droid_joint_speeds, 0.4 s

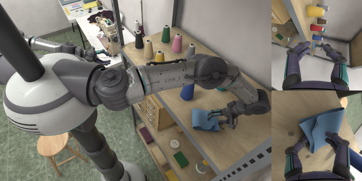R joints 96 56 -34 50 -139 79 4, 179 -491 29, 0 47 -88, 0 88 47, 34, tips 0 -23 96, 8 22 97, -8 22 97. L joints 80 50 73 125 2 6 71, 303 -4 153, 28 -91 -31, 10 -30 95, 25, tips 0 19 96, 8 -18 97, -8 -18 97. Torso joints 761. Camera -204 -333 613, 59 25 -77, 30 -95 -8

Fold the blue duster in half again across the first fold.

[0.52, -0.25, -0.47, 0.60, 0.05, -0.53, -0.17, 0.60, 0.000, 0.000, 0.000, 0.000, 0.000, 0.000, 0.000, 0.000, 0.000, 0.00, 0.00, 0.00, 0.00, 0.00, 0.00, 0.00, 0.69, 0.000, 0.000, 0.000, 0.000, 0.000, 0.000, 0.000, 0.000, 0.000, 0.000]
